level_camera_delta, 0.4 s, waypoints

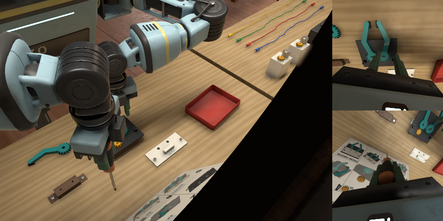R -110 439 277, 0 100 0, 14 0 99, 29. L -133 599 533, 0 100 0, 90 0 44, 36. Base. Camera 688, 1 74 68, 100 -2 0

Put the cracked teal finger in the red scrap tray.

R500500500500500500471 L487513507500500500503
